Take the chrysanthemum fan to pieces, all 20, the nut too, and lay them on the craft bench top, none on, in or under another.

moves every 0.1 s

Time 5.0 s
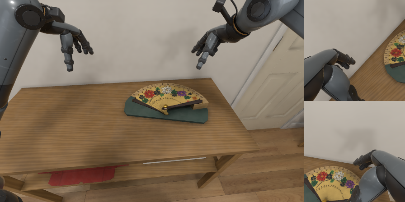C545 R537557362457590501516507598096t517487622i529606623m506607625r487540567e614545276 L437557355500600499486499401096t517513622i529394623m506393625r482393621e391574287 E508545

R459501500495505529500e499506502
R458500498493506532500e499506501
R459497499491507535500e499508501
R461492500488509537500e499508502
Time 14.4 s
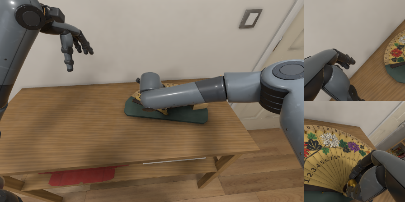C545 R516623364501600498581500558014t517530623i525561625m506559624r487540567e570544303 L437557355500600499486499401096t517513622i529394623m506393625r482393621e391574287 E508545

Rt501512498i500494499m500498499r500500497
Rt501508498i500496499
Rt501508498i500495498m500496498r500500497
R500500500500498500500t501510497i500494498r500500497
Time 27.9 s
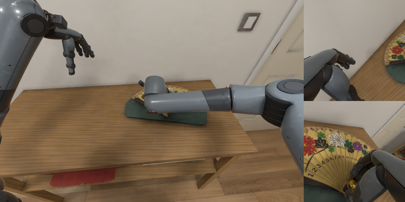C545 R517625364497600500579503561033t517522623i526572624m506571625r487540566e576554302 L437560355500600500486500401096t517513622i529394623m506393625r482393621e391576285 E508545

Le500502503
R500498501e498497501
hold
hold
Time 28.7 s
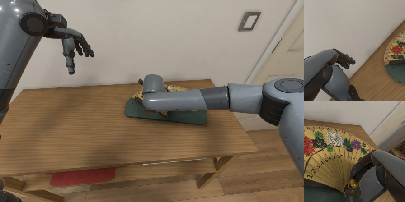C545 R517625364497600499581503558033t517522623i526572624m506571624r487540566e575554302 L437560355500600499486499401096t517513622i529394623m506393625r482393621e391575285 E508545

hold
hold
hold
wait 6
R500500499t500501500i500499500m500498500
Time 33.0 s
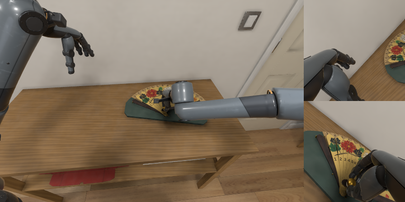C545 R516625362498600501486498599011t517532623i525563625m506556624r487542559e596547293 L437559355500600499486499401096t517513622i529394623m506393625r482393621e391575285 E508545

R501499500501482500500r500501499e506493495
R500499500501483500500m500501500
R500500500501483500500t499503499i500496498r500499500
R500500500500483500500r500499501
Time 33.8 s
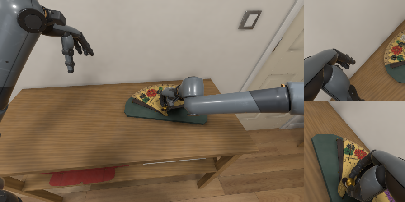C545 R516624362498600502450497586011t517532623i525562625m506556624r487541561e599541290 L437558355500600499486499401096t517513622i529394623m506393625r482393621e391574286 E508545

R500500500t501504499
Rt501503499i500496499
Rt500502499m500501500r500500501
Ri500497499
Rt500501500i500498500
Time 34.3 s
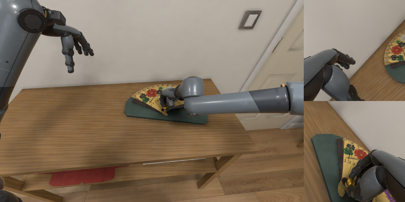C545 R516624362498600502450497587012t517531623i525562625m506557624r487541561e599541290 L437558355500600499486499401096t517513622i529394623m506393625r482393621e391574286 E508545

Rt500501500i500499500m500499500r500500499
Rt501500500i500501500m500501500r500500499
Rt500499500i500502500
Rt500498500i500502500m500503500
Rt500497500i500503500m500503500
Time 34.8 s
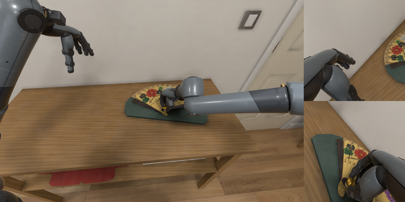C545 R516624362498600502450497587015t517530623i525564625m506558624r487541560e598541290 L437558355500600499486499401096t517513622i529394623m506393625r482393621e391574286 E508545

Rt500493500i501507500m500511501r500500502
Rt500493500i501507500m500512501r500499504
Rt500495500r500499505
hold
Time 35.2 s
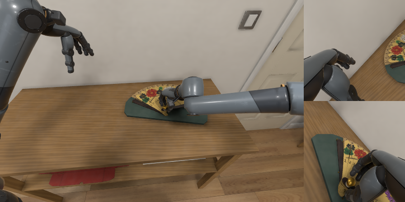C545 R516624362498600502450497587032t517523624i526571625m506570625r487540564e598541290 L437558355500600499486499401096t517513622i529394623m506393625r482393621e391574286 E508545

Rr500500502
Rm500501500
Rr500500501
hold
R499499499501501500500
R498498499501504498500
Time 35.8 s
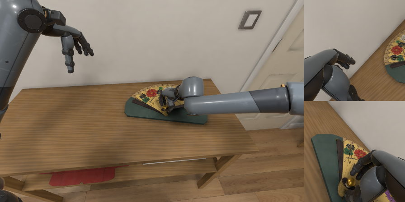C545 R516624362498600502450497587034t517522623i526572625m506572625r487540567e599542290 L437558355500600499486499401096t517513622i529394623m506393625r482393621e391574286 E508545

R497499499501509497500
R498499500500514498500
R499499500500517500500
R499500500500517501500
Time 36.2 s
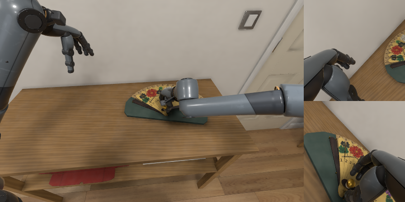C545 R515623362501600503468498595034t517522623i526572625m506572625r487540567e597544292 L437558355500600499486499401096t517513622i529394623m506393625r482393621e391574286 E508545

R500500500500517500500
R500500500500517500500e492502506
R499499500500517500500 Le500500500
R499500500500518500500e490503506
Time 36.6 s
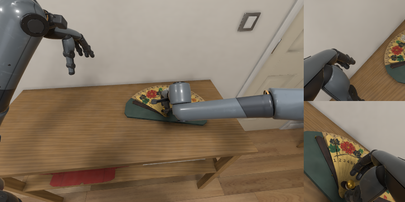C545 R515624363501600503494498600034t517522623i526572625m506572625r487540567e594548294 L437560355500600500486500401096t517513622i529394623m506393625r482393621e391575285 E508545

R500502499499518500500
R500498501500517500500
R500499500500517500500
R500500499500518500500
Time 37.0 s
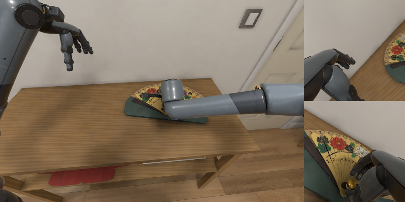C545 R515622363500600502521498598034t517522623i526572625m506572625r487540567e590546296 L437557355500600499486499401096t517513622i529394623m506393625r482393621e391573286 E508545

R500500500500518500500
R500501500499517500500e486501507
R500501500499517500500
R499501500500518500500
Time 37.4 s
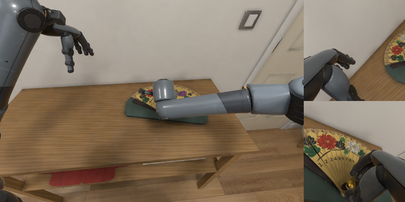C545 R515623363500600501546499589034t517522623i526572625m506572625r487540567e584549299 L437558355500600499486499401096t517513622i529394623m506393625r482393621e391574286 E508545

R500501500500518500500
R500500501500517500500
R500500500500517500500
R500500500500517500500e485502505
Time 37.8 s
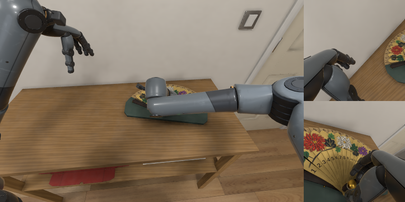C545 R515624363500600501568499573034t517522623i526572625m506572625r487540567e578552301 L437558355500600499486499401096t517513622i529394623m506393625r482393621e391574286 E508545

R500500500500516500500
R500500500500513500500
R500500500499508500500
R500500500500504500500
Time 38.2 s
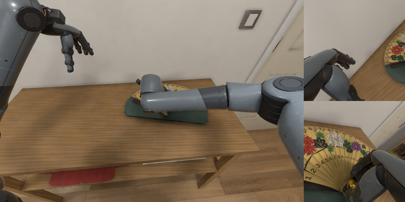C545 R516623364500600500581500559034t517522623i526572625m506572625r487540567e573553303 L437558355500600499486499401096t517513622i529394623m506393625r482393621e391574286 E508545

R500500500500501500500
hold
hold
R500500499501500499500
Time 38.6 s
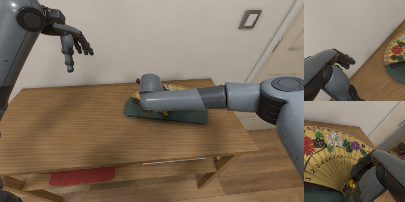C545 R516623364500600500582500558034t517522623i526572625m506572625r487540567e573553303 L437558355500600499486499401096t517513622i529394623m506393625r482393621e391574286 E508545

R500500498502500499500
hold
hold
hold
Rt501509500i500496500m500496501
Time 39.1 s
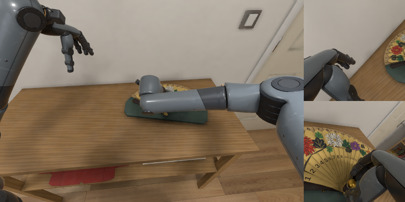C545 R516623363501600502582498558034t517522623i526572625m506572625r487540567e573553303 L437558355500600499486499401096t517513622i529394623m506393625r482393621e391574286 E508545

hold
Rt501508500m500496500
Rt501504500i500496500m500495499
Rt501503500m500495499
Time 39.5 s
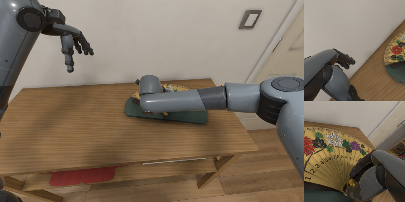C545 R516623363501600502582498558020t518531624i525567625m506567625r487540567e573553303 L437558355500600499486499401096t517513622i529394623m506393625r482393621e391574286 E508545

Rt501504499i500496500m500495499
Rt501505499i500496500m500496500
Rt501505499i500496500
Rt501505499i500496500
Rt501504499i500495499
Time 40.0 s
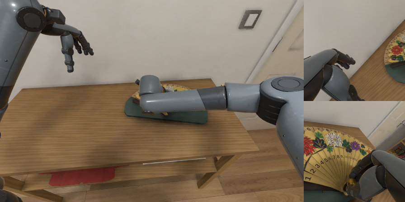C545 R516623363501600502582498558013t519533623i525564626m506561625r487540567e573553303 L437558355500600499486499401096t517513622i529394623m506393625r482393621e391574286 E508545

Rt500503499i500494499m500498499
Rt500502500
Rt500501500m500497499
hold
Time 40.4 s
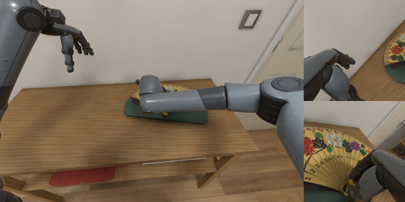C545 R516623363501600502582498558013t518531624i525562626m506560624r487540567e573553303 L437558355500600499486499401096t517513622i529394623m506393625r482393621e391574286 E508545

hold
hold
hold
R500500500500496499500
